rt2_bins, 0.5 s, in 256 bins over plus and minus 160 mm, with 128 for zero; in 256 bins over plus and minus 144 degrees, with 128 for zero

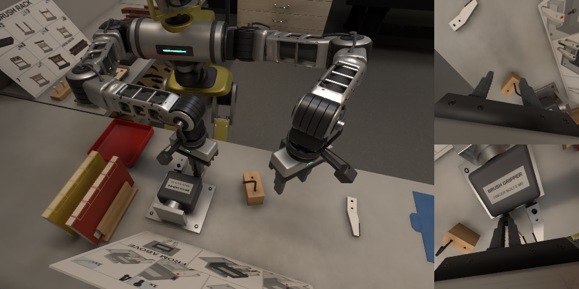R 419 128 81, 0 0 -100, -34 -94 0, 8. L 470 363 152, 0 0 -100, 61 -79 0, 55. Base. Camera 774 268 638, -62 -14 -77, -18 98 -4

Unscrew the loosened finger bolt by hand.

0 128 128 128 128 128 185 241 128 128 128 128 128 128 127 128 128 128
